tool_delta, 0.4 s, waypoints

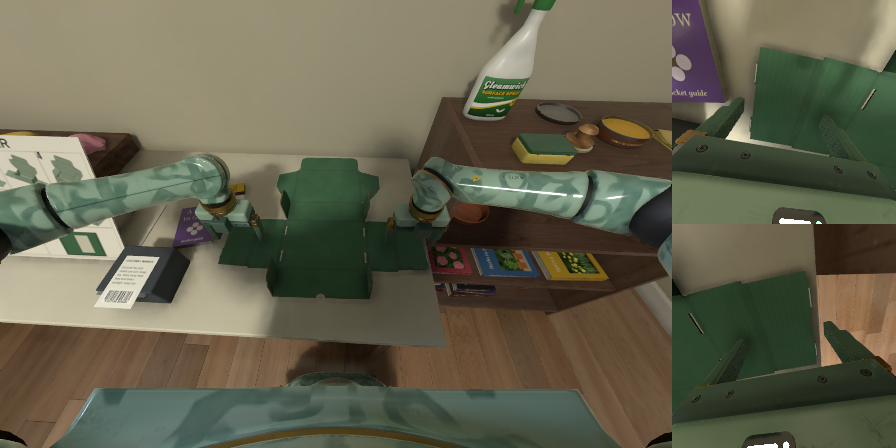R 195 504 310, 3 100 0, 100 -3 -3, 105. L -257 502 323, -3 100 -1, 100 3 -3, 105. Base. Head 0 54. Camera 1315, 0 81 58, 100 0 0

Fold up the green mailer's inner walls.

R499500507509500500500 L500499507492501500500 B500500500 E501500
